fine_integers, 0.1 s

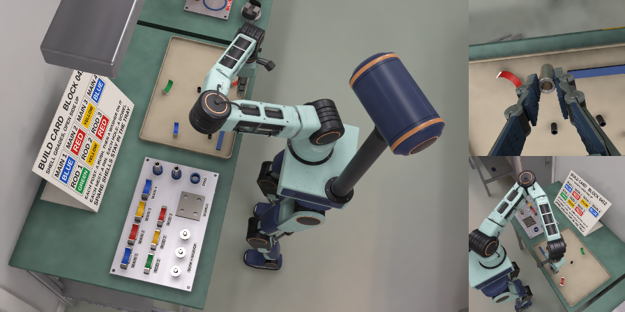R 294 -213 107, 0 0 -100, -16 99 0, 21. Base. Camera 256 789 1641, 0 -43 -90, -97 -21 10
29408,-21338,10654,-2553,31307,27,2101,0,0,0

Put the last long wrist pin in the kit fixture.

29402,-20984,11741,-2553,31303,21,0,2,-12,0
